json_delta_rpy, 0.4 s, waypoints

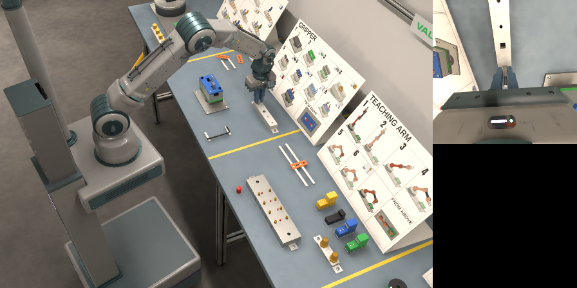R 641 -60 43, 0 1 -100, -98 21 0, 10. Base. Camera -222 -993 1160, 39 55 -74, 82 -58 0

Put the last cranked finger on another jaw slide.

{"arm": {"position": {"x": -0.3, "y": 0.3, "z": 20.9}, "grip": 0.00}, "base": {"forward": 0.1, "left": 0.0, "turn_left": 0.0}}
